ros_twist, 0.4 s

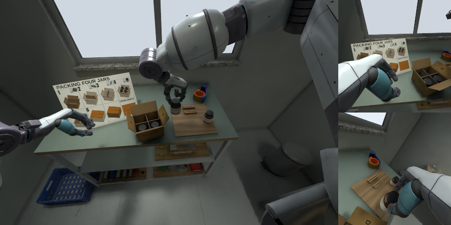R 634 -178 1081, -1 -1 -100, 9 -100 1, 23, tips 21 27 153, 23 87 155, 9 55 79. L 561 241 1065, 6 -51 -86, -100 -3 -6, 21, tips 22 -37 153, 29 -79 155, 6 -78 154. Base. Head -14 46. Camera 162 -20 1498, 67 -17 -72, -25 -97 0

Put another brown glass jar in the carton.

right_twist: {linear: {x: 0.077, y: 0.194, z: 0.037}, angular: {x: 0.00, y: 0.00, z: 0.98}}
right_gripper: {position: 0.008}
right_thumb: {thumb_x: 0.000, thumb_y: 0.000, thumb_z: 0.000}
right_index: {index_x: 0.000, index_y: 0.000, index_z: 0.000}
right_middle: {middle_x: 0.000, middle_y: 0.000, middle_z: 0.000}
left_twist: {linear: {x: 0.000, y: 0.000, z: 0.000}, angular: {x: 0.00, y: 0.00, z: 0.00}}
left_gripper: {position: 0.020}
left_thumb: {thumb_x: 0.000, thumb_y: 0.000, thumb_z: 0.000}
left_index: {index_x: 0.000, index_y: 0.000, index_z: 0.000}
left_middle: {middle_x: 0.000, middle_y: 0.000, middle_z: 0.000}
cmd_vel: {linear: {x: 0.000, y: 0.000}, angular: {z: 0.000}}
head: {pan: 0.00, tilt: 0.00}
